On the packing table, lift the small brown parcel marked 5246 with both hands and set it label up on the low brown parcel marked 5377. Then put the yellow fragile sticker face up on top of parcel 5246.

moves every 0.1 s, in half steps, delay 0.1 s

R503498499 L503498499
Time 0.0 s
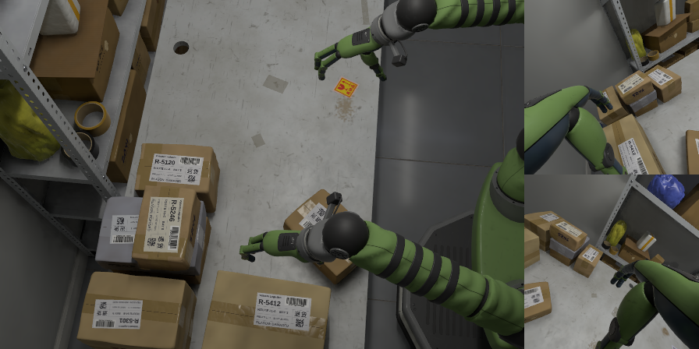C567 R533820446500600500401500511118t515472641i523610644m506610644e648794464 L495818338500600500599500489118t515527641i523390644m506390644e602800304

Lt508495502i500496499m500499500
Lt539471504i501482494m500490500
Lt568432490i502470487m499465495
Lt562399464i503457473m499457490
Lt515389445m498458481
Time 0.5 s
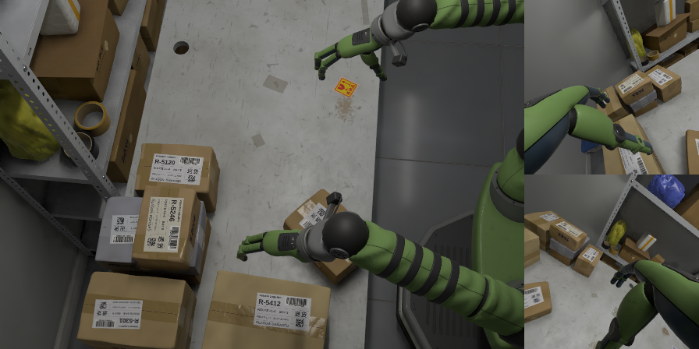C567 R534820446500600500401500511118t515472641i523610644m506610644e648794464 L495818338500600500599500489101t575480639i525364634m506364642e602800304

L503498499t478419455m499474483
Li501494494m499485487
Lm500493493
Lt494496498
Rt508505502i500504499m500501500 Lt496497499
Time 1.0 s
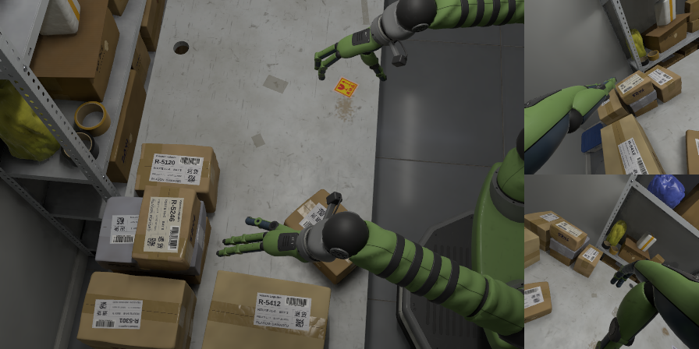C567 R533820446500600500401500511118t515472641i523610644m506610644e648794464 L495818338500600500599500489033t566380585i527337613m504327620e602800304

Rt539529504i501518494m500510500
Rt568568490i502530487m499534495 Lt498499500
Rt562601464i503543473m498543490
Rt515611445m498542481
Rt478582455m499527482
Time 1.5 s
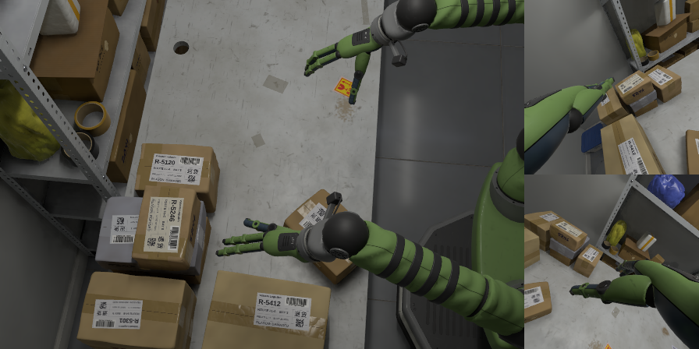C567 R533820446500600500401500511078t594559619i526652623m505652637e648794464 L495818338500600500599500489031t563378585i527337613m504326619e602800304

Ri501506493m500515487
Rt484513494m500507493
Rt492504498
R498502495497502501500 L502502501504498500500
R491508486492504503500 L498508504509496500500
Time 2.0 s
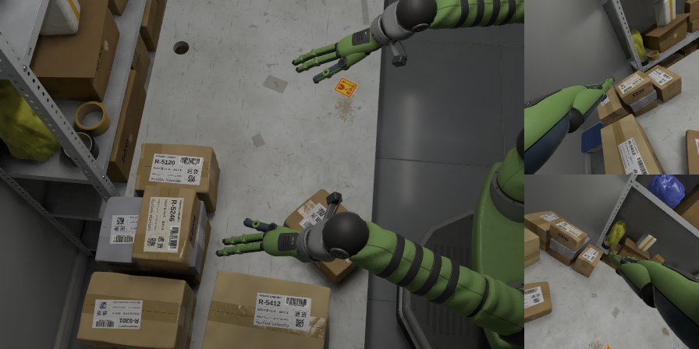C567 R533820446500600500401500511032t564622585i527663612m504673619e648794464 L495818338500600500599500489031t563378585i527337613m504326619e602800304

R482518475485508503500 L495518506516492499500
R470526462476512503500 L492528511523488499500
R461534450469514504500 L488536514530484498500
R452540441463518505500 L485542515537482499500
R448542436461520506500 L483544516539480498500
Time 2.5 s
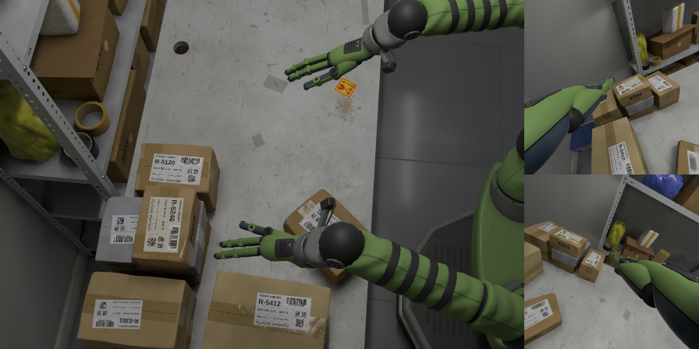C567 R527825439498599485402500518031t562622584i527663612m504674619e645794464 L493823341501599515600500497031t563378585i527337613m504326619e603800302

R445542433459520505500 L482544518542480497500
R443542432458520507500 L481544519544480498500
R442540433458520507500 L481544519544478498500
R444540434458522507500 L481542519544478498500
R444538434456522506500 L480540517542478497500
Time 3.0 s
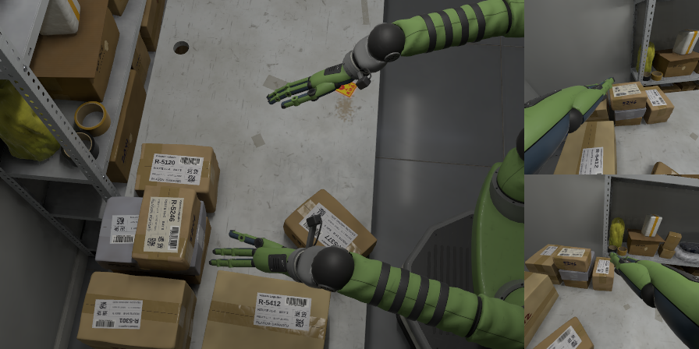C567 R514834423489590458405503532031t562622584i527663612m504674619e639795463 L488832347498590544599497511031t563378585i527337613m504326619e605800297

R442538433456522506500 L478540516542480497500
R441536435458520507500 L476540515542480497500
R441536437458520507500 L476538515543478500500
R441534440458520507500 L476536515544478498500
R441534440458522507500 L477536513544478498500
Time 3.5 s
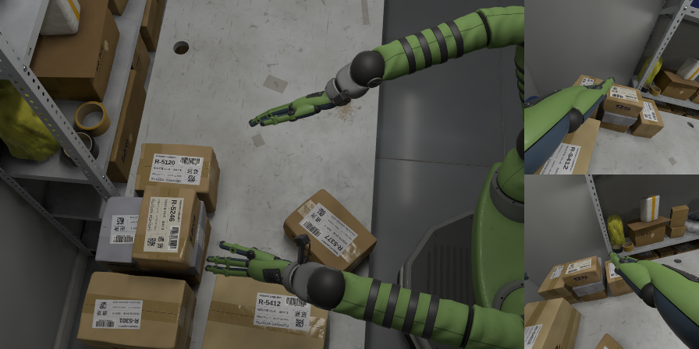C567 R501841408477572435411511544031t562622584i527663612m504674619e631797461 L483840352491572569596489524031t563378585i527337613m504326619e605800293

R440532441458522507500 L476536512542478497500
R440532441458522507500 L476536512542478497500
R440532441456520506500 L475534509542478497500
R441532444456520506500 L475532509544480498500
R440530446458520507500 L475532509543480500500
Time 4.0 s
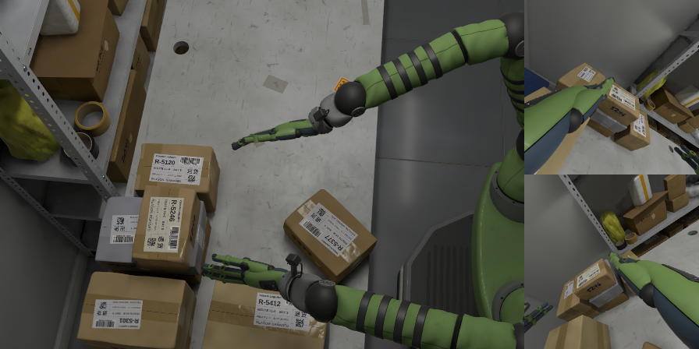C567 R487847395463548420417523552031t562622584i527663612m504674619e620800457 L476846356480548586591477534031t563378585i527337613m504326619e603802290

R443528450461520506500 L476530508539480498500
R448526452463520505500 L478528507537482499500
R458520464470516505500 L482522504530484498500
R468516472476512503500 L486518501523488499500
R480508483485508503500 L493508501516492499500
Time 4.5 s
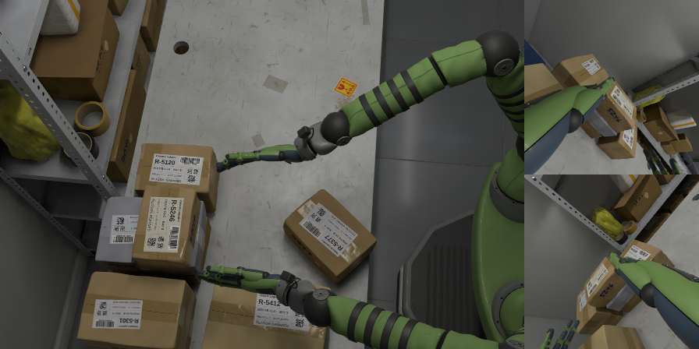C567 R474851385451524416423534555031t562622584i527663612m504674619e609803448 L470852357468524592586466538031t563378585i527337613m504326619e598808282

hold
R499500497
hold
hold
L502500501
hold
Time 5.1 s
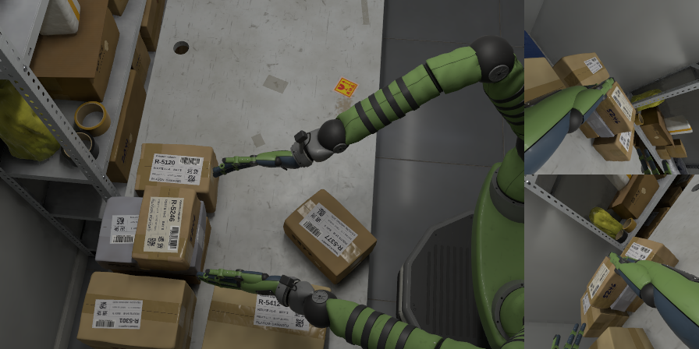C567 R472852383448519417424536555031t562622584i527663612m504674619e607805445 L469852357466519592585464539031t563378585i527337613m504326619e596811279

hold
R504496502 L504498502
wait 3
R493502501 L492502503
R479510500 L479508505
R454522501 L455522508
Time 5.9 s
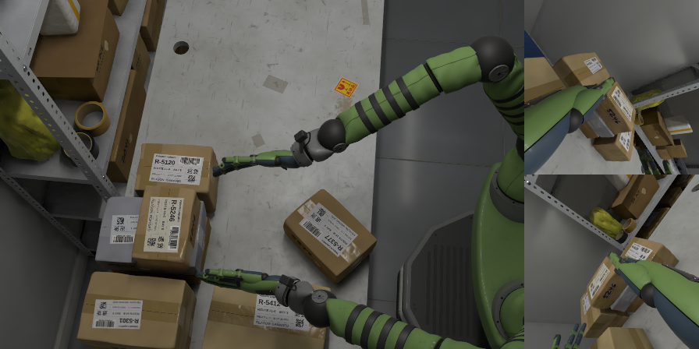C567 R472852383448519417424536555031t562622584i527663612m504674619e607805445 L469852357466519592585464539031t563378585i527337613m504326619e596811279

R434532501 L434532513
R418540502 L420540514
R410544500 L411542519
R407544501 L409544518
R408544499 L411544519500498500500
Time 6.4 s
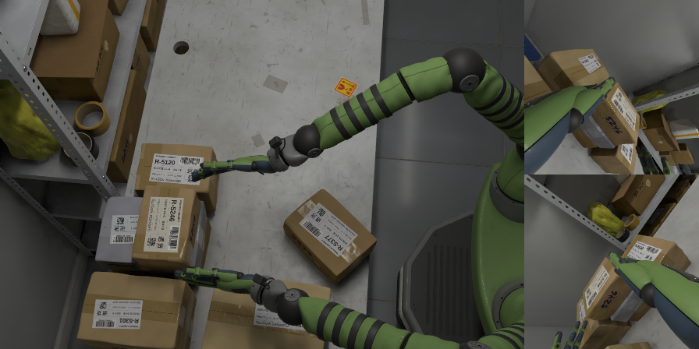C567 R456860383449520416424536555031t562622584i527663612m504674619e594814445 L453860360467519592585464538031t563378585i527337613m504326619e583819284

R418540493 L422538524
R434530483 L439530531
R459518474 L463518535
R479506466 L485508537
R495496463 L499496536
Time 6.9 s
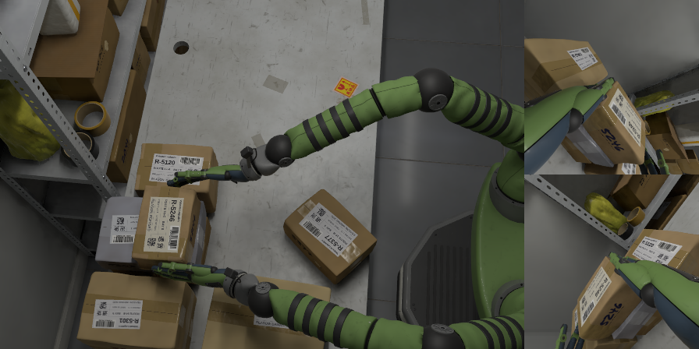C567 R441867380449520416424536555031t562622584i527663612m504674619e580829441 L439868366466519592585464539031t563378585i527337613m504326619e570829293

R498488465 L505488534i499503503
R500468475i500499501 L506468528m500501501
R503448481i500497504 L507448522i500503503m500502502
R505440487m501495506 L507438517i501503503m501503503
R507448488i501494507m501494507 L508448515m501505505
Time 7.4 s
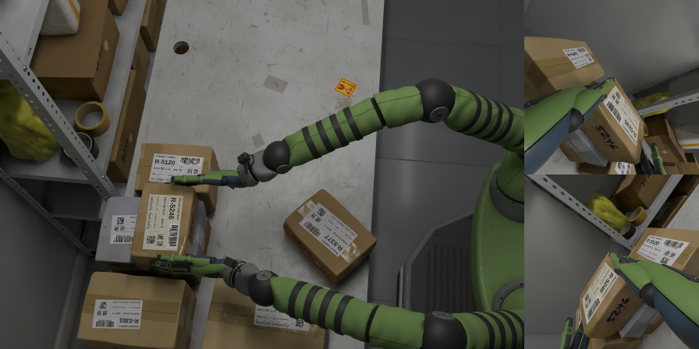C567 R439863376447520418426536557035t562622584i526666607m504678614e579829434 L439863370464520591584464541034t563378585i526334608m503323614e570827299

R504468488i501493508m501493508 L504466514i502505505
R504482488m501493508 Lm501505506
Ri501493507m501493508 Lm501504505
Ri501493508m501493509 Li502507508m501504506
Rm501493509 L507496513i502508509m501505507
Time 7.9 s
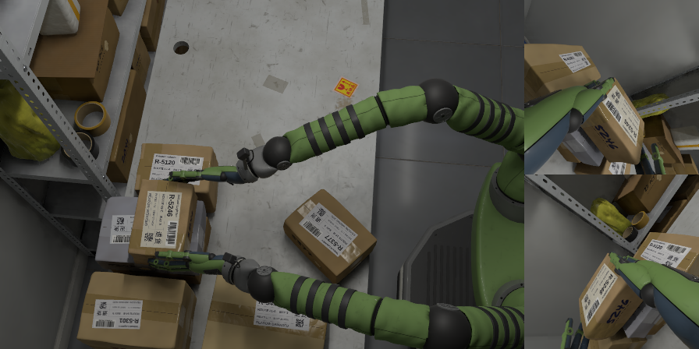C567 R439858377446520418426536557033t562622584i527664610m504676617e581827433 L439858370463520591584464542034t563378585i527334607m504322613e572824303

Ri501494507m500493508 Li501508510m500507509
Ri501493508m500492508 Li501509510m500509510
R511498488497492501500 L513496518i501506507m500509510
R522498493497490501500m501493507 L523496526502504501500i501507508
R543498504497484501500 L547494539502500501500i501507508m500508509
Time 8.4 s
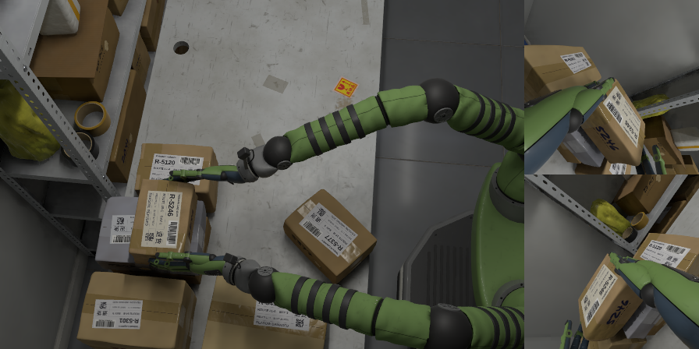C567 R440858377446520418426536558032t562622584i527663612m504674618e581827433 L439858369462520590583464543032t563378585i527336610m504324617e573823302

R567494519497478501500i502493507 L576494554502494501500m500509509
R591494532497472501500m500493508 L602490567503488499500i501508509m500509509
R608490539497466501500i501493507 L620492577503484499500m500509509
R619492540497462501500 L632492581502482501500
R624492538499460502500 L635498578502482501500
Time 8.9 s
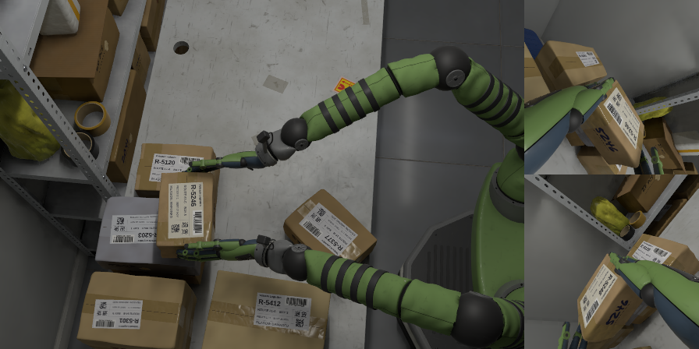C567 R455858385456520413420536549031t562622584i527662612m504674619e588821451 L455857377451520585577464553030t563378585i527338613m504326619e584811306

R627496533499460502500e545538664 L638502573502480501500m500508509
R630500528499460502500i501493508 L638506568503480499500
R631506522497458501500 L641510563503478499500
R631510517497456501500m500492508 L640514556500478500500
R632516511497456501500 L641518550502478501500i501506507
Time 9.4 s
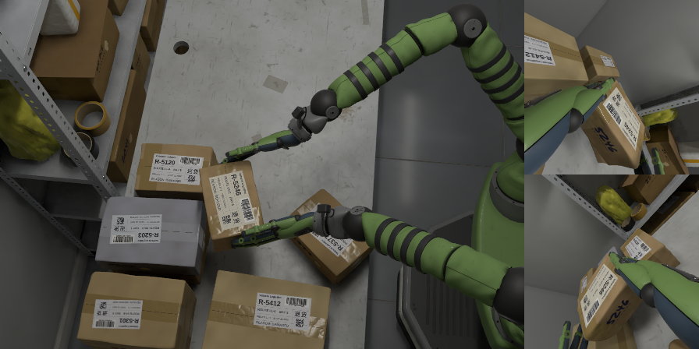C567 R481859395475520405412536531032t562622584i527663611m504675618e601823481 L483859387433520572563464569031t563378585i527338612m504326619e603799314

R632522506497456501500 L640522544502478501500
R632526502497454501500 L638528539502478501500
R632530497498454499500i501492509 L638532534502478501500i501506506
R630534494496454498500 L634534530502478501500i501505506
R627536490496456498500i500492509e521586572 L628536527504478502500i501506506
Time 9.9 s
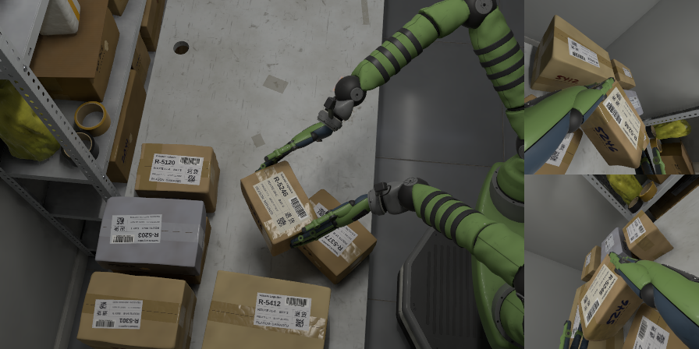C567 R508865399498521402407536509032t562622584i527663612m504674618e612833502 L511865392418521554545465582031t563378585i527337612m504326618e613795319

R621540489496458500500m500492509 L618540524503480504500
R613546487497460501500 L610546524503482504500i501508508m501510510e517502563
R595554487498464499500m500491509 L589552520501486503500e508506565
R573564486498470499500 L562562515501494503500m501510510e498510564
R549564485i501491508 L535562511501500503500i501508508
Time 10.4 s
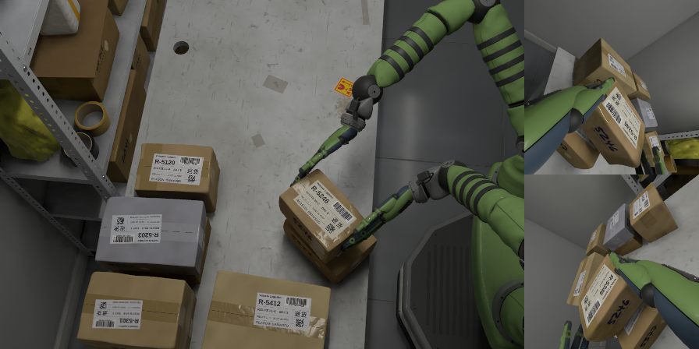C567 R530875400518520404407536490032t562622584i527663612m504674618e619846514 L535875394409521536528465589031t563378585i527337611m504326618e617794331

R531556485m500491510 L513556509
R520542483 L503540508i501508508m501510511
R516532483 L496530507
R516522483i501491509 L496520507504510502500i501508509
R516512483i500491510
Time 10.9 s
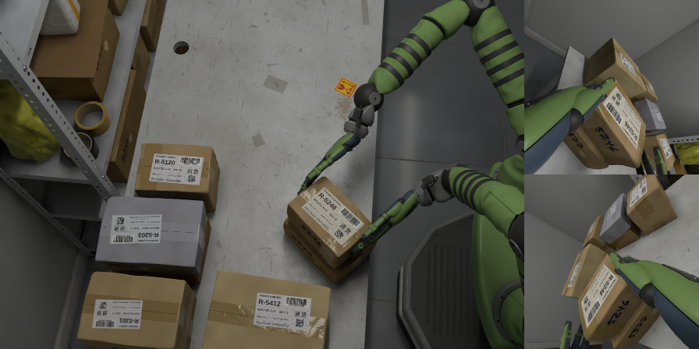C567 R533885400521520404407535487032t562622584i528662611m504674618e619853517 L538886394408521533525465590031t563378585i528338611m505326619e614797341

Rm500490510 Li499508509
hold
Ri499491509 Li498509509m499511510
R516500483497488496500 Li497509509
Ri498491509 Lm499511510
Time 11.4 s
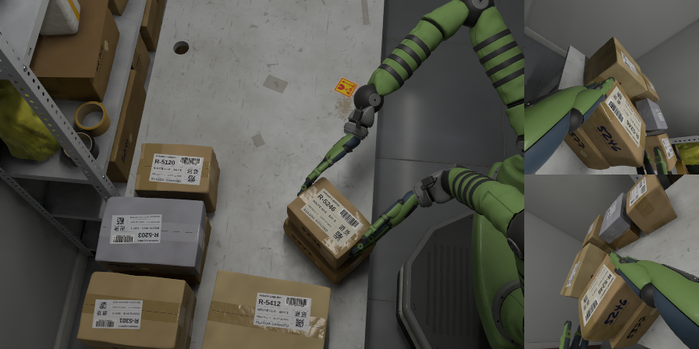C567 R533886400521520404407535487031t562622584i528662612m505674619e618854518 L538887394408521533525465590031t563378585i529338612m505326619e614798342

Li497508509m499511511
R515500485m499490510 L496496507m499510511
R506498492 L503496499
R498496504 L512494490i497509509
R491490518i498492509 L525488482
R489478533i498493508m500492508 L539476478i498506506
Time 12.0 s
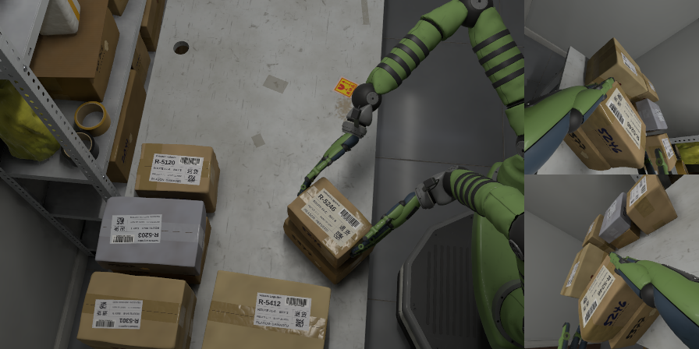C567 R532886401522520405407535486028t562622584i527659615m503671622e618855518 L539886393408521534526465590027t563378585i527341616m503330623e614797341

R503450547i499495505 L553450489
R519422558i500500499m501496503 L564422507i501497497m502501501
R533406562i501507493m501507493e560474516 L568406522i502493493m501493493
R535406557i501508492m501509491e561474514 L566406526i502493493m501491491
R529424544i501506494 L551426520m500493492
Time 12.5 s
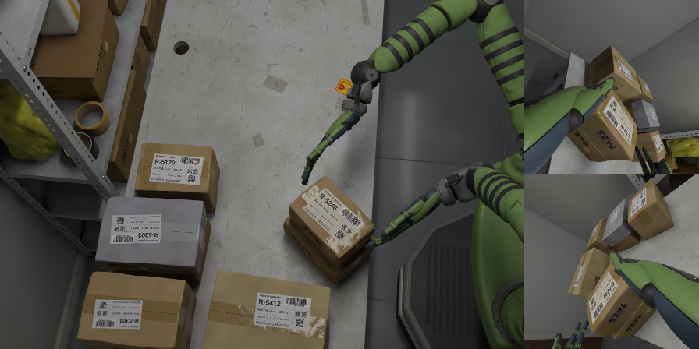C567 R535873412525519405408536483027t562622584i526659616m504668624e624854520 L551873394409519537529464589027t563378585i527340615m504332625e623793331

R521448529m500504496 L535448514i500499498
R513472514 L519472508
R506486505 Lm500499499
hold
hold
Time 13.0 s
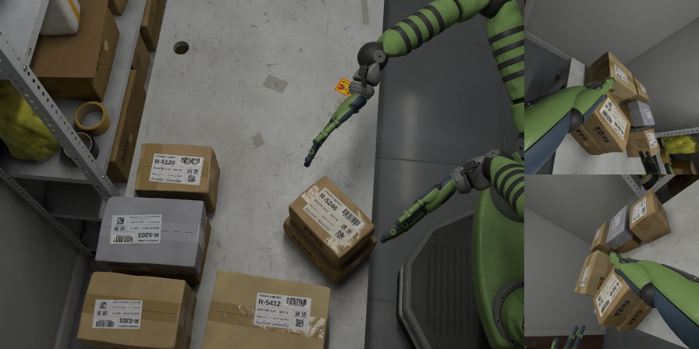C567 R538865417526519405408536482031t562622584i527662612m504674618e631850521 L557865396409520538529464589030t563378585i527338612m504326619e628791326

hold
L502498496
hold
R503500495
hold
hold
R502498496
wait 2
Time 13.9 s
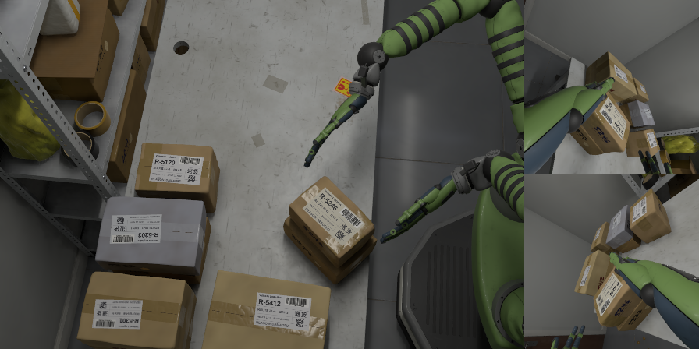C567 R538865417526519405408536482031t562622584i527662612m504674618e631851521 L557865396409519538529464589031t563378585i527338612m504326618e628791326

R505504507504498502500
R511510522507498504500
R520524547515496506500
R532536569522494509500
R539546589527492512500
R543552599529492513500e564504516
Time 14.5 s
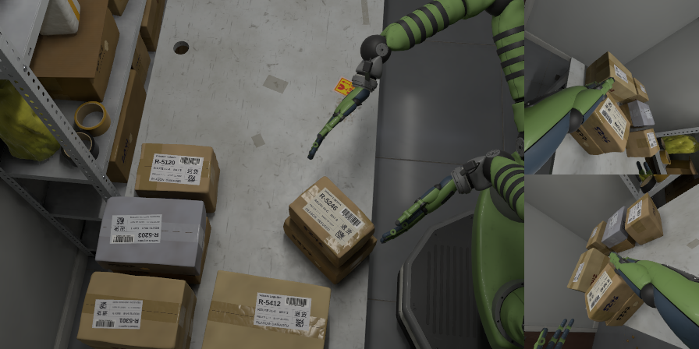C567 R542870426527528408408534483031t562622584i527662612m504674618e636850522 L557865396409519538529464589031t563378585i527338612m504326618e628791326

R544556605532490512500e564506516
R545556607532490512500
R545556607534490513500
R545556607532490512500
R545556607532490512500
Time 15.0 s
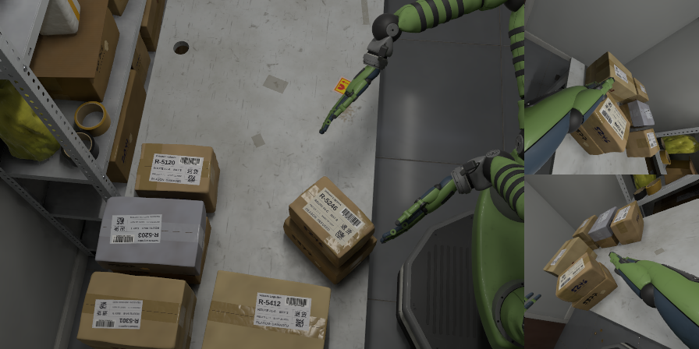C567 R551883449529551419406529485031t562622584i527662612m504674618e650851525 L557865396409519538529464589031t563378585i527338612m504326618e628791326

R545556607532490512500e555510507
R543558606532490512500
R542558606532490512500
R542558606532490512500
R541556603532490512500
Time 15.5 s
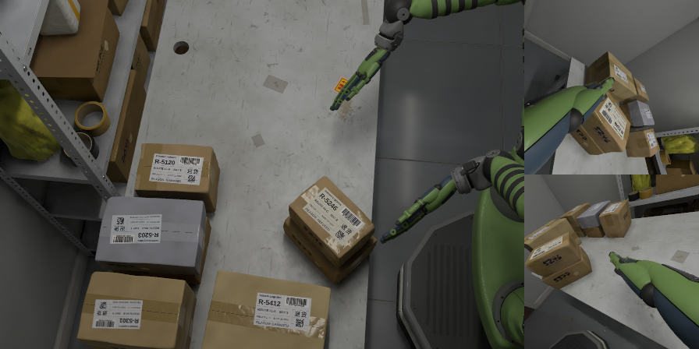C567 R560897473528570435404524484031t562622584i527662612m504674618e662852526 L557865396409519538529464589031t563378585i527338612m504326618e628791326

R542556601530492511500e548518503
R540558600530492511500e546518502
R539560597527492512500e544522503
R536560594527492512500e540520501
R532564585524492510500e535524503
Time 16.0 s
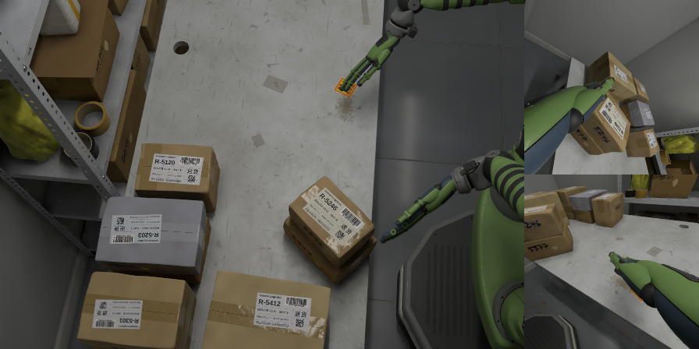C567 R568911496525585453403519483031t562622584i527662612m504674618e673855527 L557865396409519538529464589031t563378585i527338612m504326618e628791326

R528566571523494508500e529528504
R519560546e518524505
R509546521508498502500
R504528505
hold
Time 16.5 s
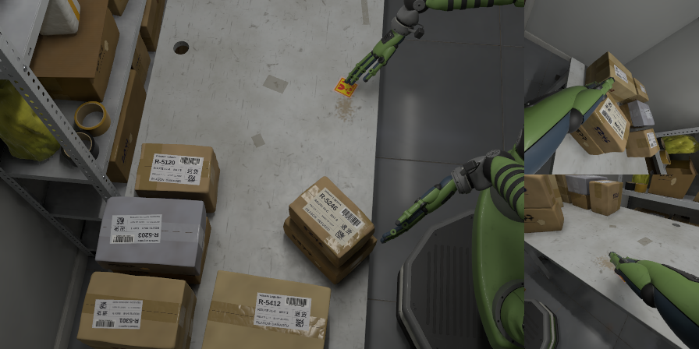C567 R573924508522590464403517482031t562622584i527662612m504674618e678860527 L557865396409519538529464589031t563378585i527338612m504326618e628791326

hold
R501498498
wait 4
R500496500
hold
hold
hold
